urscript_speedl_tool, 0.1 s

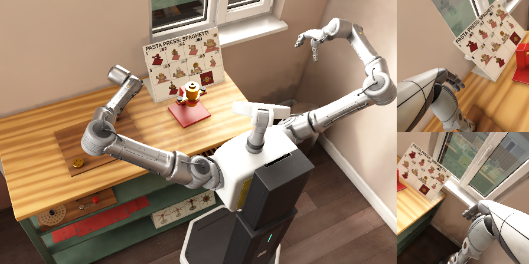R 586 1206 1467, 0 100 0, -51 0 86, 104, tips 9 -10 133, 25 112 135, 7 113 135, -11 113 131. L -244 1358 1302, 1 100 -1, 7 -1 -100, 79, tips 11 -3 134, 25 -98 135, 7 -99 135, -11 -43 71. Base. Camera 1554, 5 78 62, 100 -6 0

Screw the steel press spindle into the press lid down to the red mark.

speedl(in_tool([0.000, 0.000, 0.000, 0.00, 0.00, 0.00]), a=5) # right
rq_move(0) # right
set_thumb([0.000, 0.000, 0.000]) # right
set_index([0.000, 0.000, 0.000]) # right
set_middle([0.000, 0.000, 0.000]) # right
set_ring([0.000, 0.000, 0.000]) # right
speedl(in_tool([-0.189, -0.026, 0.040, 0.00, 0.00, -1.25]), a=5) # left
rq_move(60) # left
set_thumb([0.000, 0.000, 0.000]) # left
set_index([0.000, 0.000, 0.000]) # left
set_middle([0.000, 0.000, 0.000]) # left
set_ring([0.000, 0.000, 0.000]) # left
set_base([0.000, 0.000, 0.00])
